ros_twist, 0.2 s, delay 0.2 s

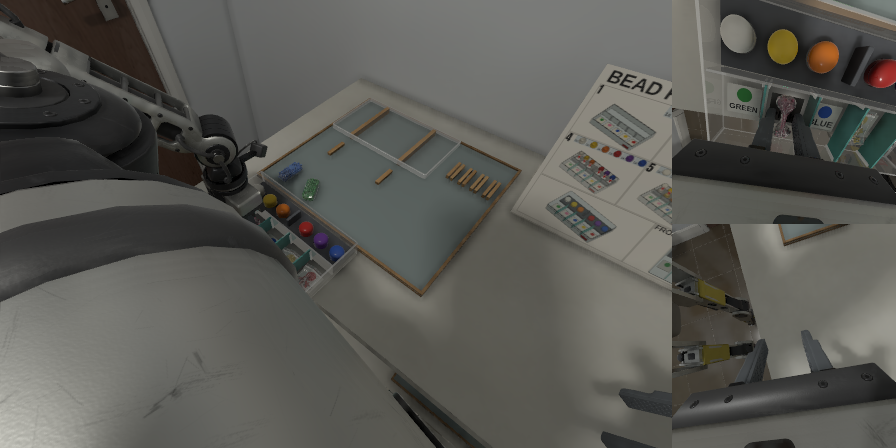R 350 -112 944, -4 50 -86, 100 9 0, 48. L 199 472 824, 0 -1 -100, 12 -99 1, 25. Base. Head 50 53. Camera 88 57 1342, 39 46 -80, 77 -64 0

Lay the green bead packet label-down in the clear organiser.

right_twist: {linear: {x: 0.000, y: 0.000, z: 0.000}, angular: {x: 0.00, y: 0.00, z: 0.00}}
right_gripper: {position: 0.048}
left_twist: {linear: {x: 0.000, y: 0.000, z: 0.040}, angular: {x: 0.00, y: 0.00, z: 0.00}}
left_gripper: {position: 0.025}
cmd_vel: {linear: {x: 0.000, y: 0.000}, angular: {z: 0.00}}
head: {pan: 0.00, tilt: 0.00}
